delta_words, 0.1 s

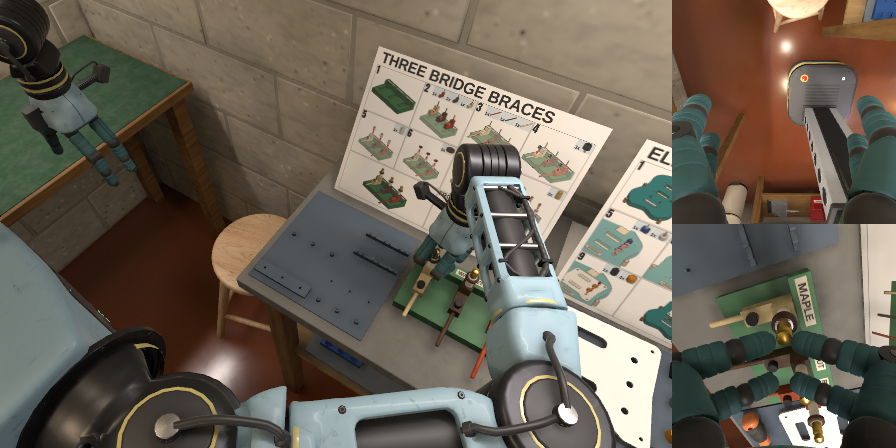R 198 607 368, 0 100 0, 74 1 67, 9, tips 19 -13 109, 19 13 109, -19 12 109, -19 -12 109. L -392 506 500, 0 100 0, 86 0 -52, 112, tips 19 66 131, 19 -66 131, -19 -66 131, -19 66 131. Base. Camera 1553, 2 81 59, 100 -2 0

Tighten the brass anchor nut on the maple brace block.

R right 6 away 10 ccw 38t500501500i500500500m500500500r500500500 L right 0 B500500500
